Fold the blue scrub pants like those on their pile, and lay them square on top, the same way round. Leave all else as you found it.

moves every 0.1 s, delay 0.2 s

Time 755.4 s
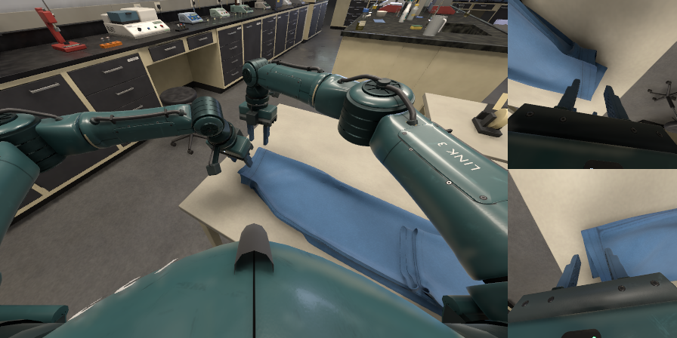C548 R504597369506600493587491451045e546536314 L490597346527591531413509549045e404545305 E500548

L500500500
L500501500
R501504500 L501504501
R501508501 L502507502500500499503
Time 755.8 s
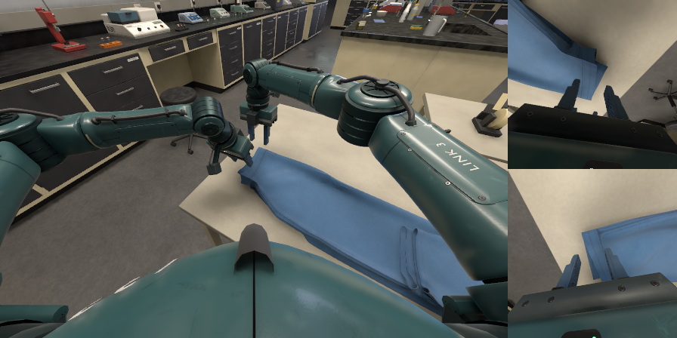C548 R504597370506600493586491450045e546536314 L490597346527591531414509550045e404545305 E500548

R501511502 L503510504
R501512502 L502512504500501500505
R501513502 L502513504
R501514502499501500500 L503514504
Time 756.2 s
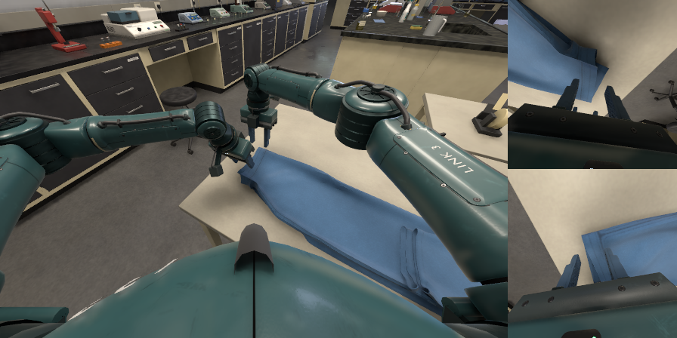C548 R504601370506600493586491451045e545538314 L491601347528591531414509550050e405547305 E500548

R501514502 L503514504
R501513502500500499500 L503513504500500500504
R502511502 L502510504
R501509501 L502508503
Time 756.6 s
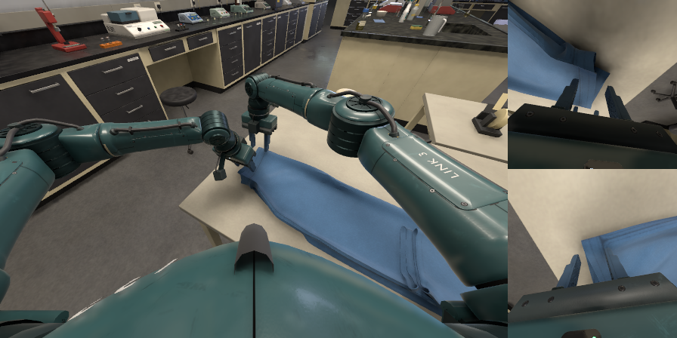C548 R505607371506599492586491450045e543542313 L492607349528591531414509550054e407550306 E500548

L501505501
hold
hold
hold
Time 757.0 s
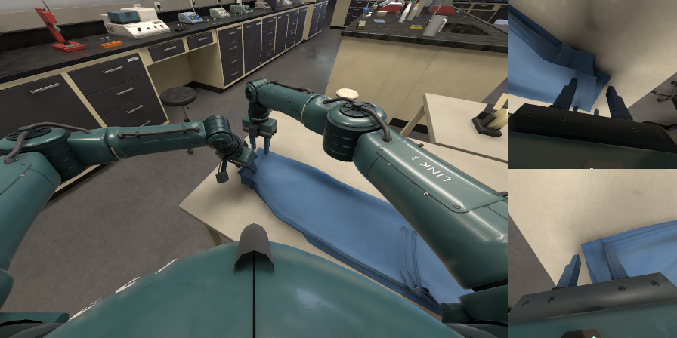C548 R505610371507599492586490450045e541544313 L493610350527591531414509550054e408552306 E500548

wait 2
R500501500 L500500501
R500502500 L500501501
R501503501 L501503500
R501503501 L501503500
R500503500 L501503500
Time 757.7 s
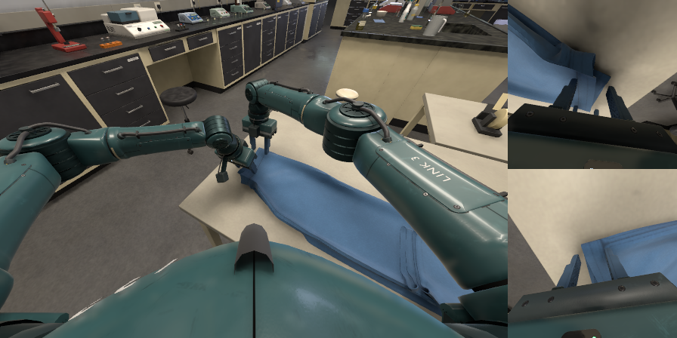C548 R505610372507599492586490450045e541544313 L493610350528591531414509550054e408552306 E500548

R500503500 L500503500
L500503500
R501502501 L500503501
R501503501 L501503501
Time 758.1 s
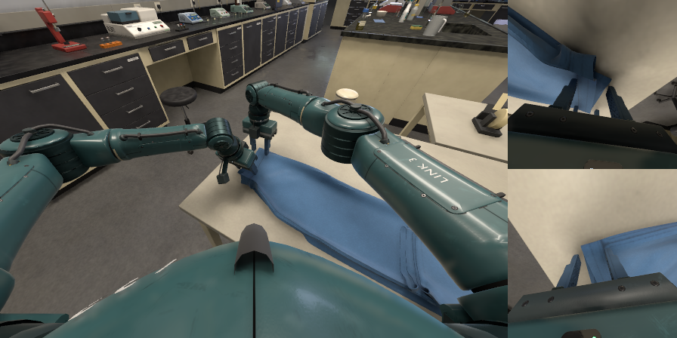C548 R505612372507599492586490450045e541545313 L493611350528591531414509550054e409553306 E500548

R501504500 L501503500
R500503500 L500503500
R501503500 L500503500
R500503500 L500503501
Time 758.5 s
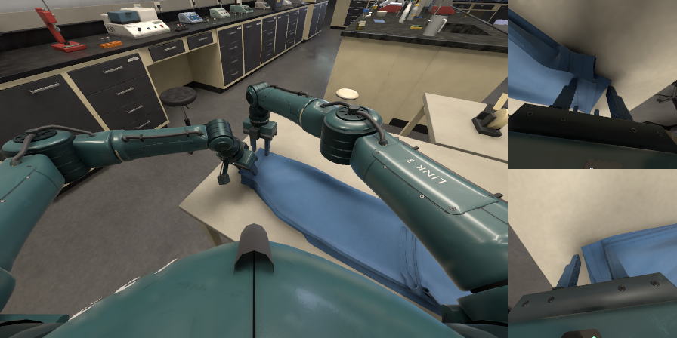C548 R506613372507599492586490450045e540546312 L493612350528591531414509550054e409553306 E500548

R501503501
hold
R500502501
hold
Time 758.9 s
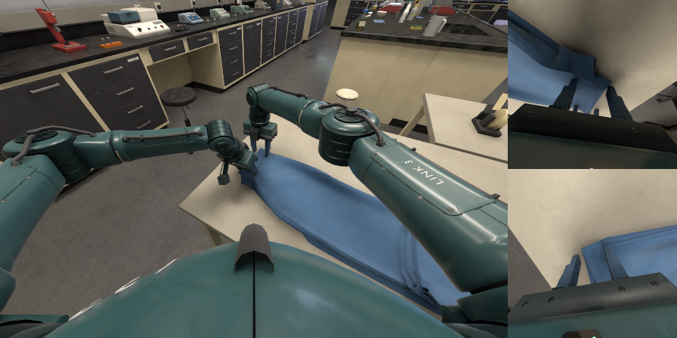C548 R506614372507599492586490450045e540546313 L493612350528591531414509550054e409553306 E500548

R500502500
hold
hold
hold
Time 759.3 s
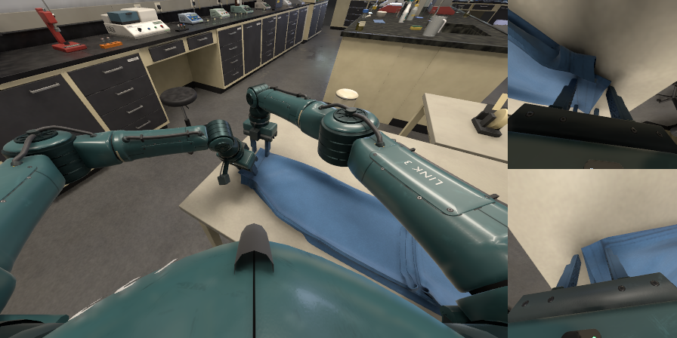C548 R506614372507599492586490450045e539547312 L493612350528591531414509550054e409553306 E500548

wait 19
R501502501500500500495 L501503500500500500493
R501502500 L502502500
R502502499500500500491 L502502499500500500492
R503502500 L502503499
R503502500500500501486 L502503499500500500495
